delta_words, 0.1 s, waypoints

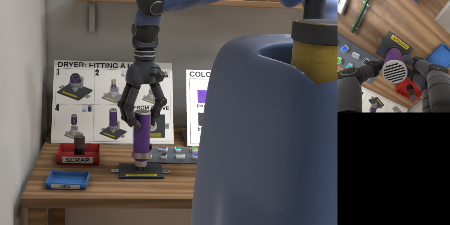R -59 422 1590, 0 100 0, -80 0 -60, 39, tips 0 -32 176, 15 30 177, -15 30 178. Camera 584, 1 24 97, 100 -4 0

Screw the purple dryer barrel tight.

R near 1 cw 46 close 15t500519494i500488497m500485496
